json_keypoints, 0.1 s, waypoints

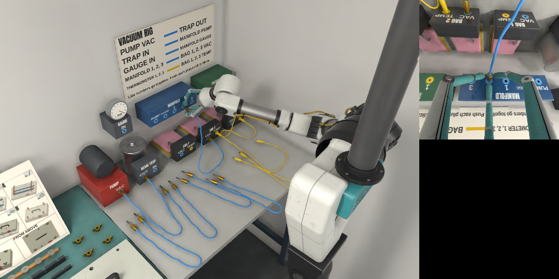R 781 -337 200, 75 0 -67, 34 86 38, 26, tips 0 -19 199, 17 10 200, -16 10 199. Base. Camera -149 555 1101, 51 -57 -64, -74 -67 0
{"arm": {"points": [691.5, -336.8, 280.0, 773.2, -356.9, 191.5, 788.8, -317.6, 208.7], "thumb": [0.0, -18.9, 199.2], "index": [17.1, 10.0, 199.6], "middle": [-16.3, 9.6, 199.3]}, "base": [0.0, 0.0, 0.000]}

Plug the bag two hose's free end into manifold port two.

{"arm": {"points": [675.2, -332.6, 258.9, 770.4, -356.8, 186.3, 784.1, -317.6, 205.6], "thumb": [0.0, -19.0, 199.1], "index": [16.5, 10.6, 199.9], "middle": [-16.2, 9.0, 199.2]}, "base": [0.0, 0.4, 0.000]}
